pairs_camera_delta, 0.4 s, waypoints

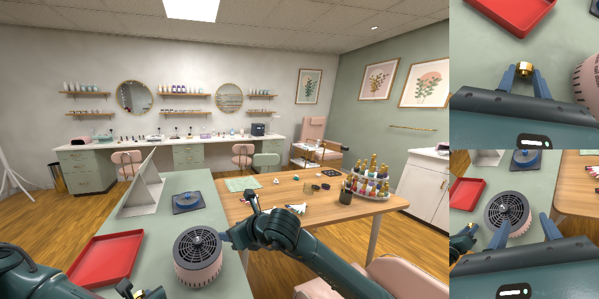R 20 253 467, -47 44 77, 80 -17 58, 60. L -243 431 426, -50 42 76, 78 -18 61, 35. Base. Head -1 16. Camera 555, 0 -96 -28

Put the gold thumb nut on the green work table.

R: position x=+0 y=+0 z=+0 | L: position x=+0 y=+2 z=+1 rotation rx=-0.1 ry=+0.0 rz=+0.0 grip=+15 | base forward=+0 left=+0 turn_left=+0.0
